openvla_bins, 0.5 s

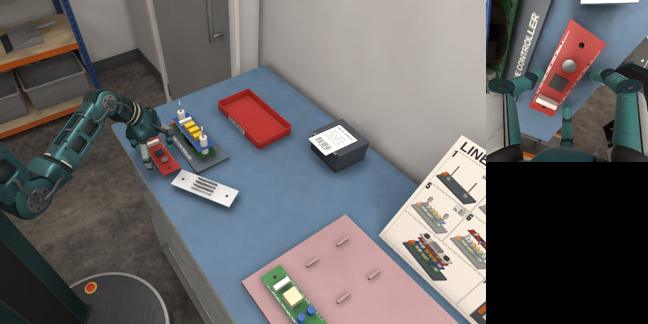R -263 -25 1057, 7 64 76, -83 46 -32, 84, tips 0 -50 152, 44 25 153, -44 25 153. Base. Camera 790, -1 -67 -74

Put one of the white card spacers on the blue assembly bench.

129 111 113 128 129 129 146 128 128 128 127 127 129 129 127 129 128 128 128
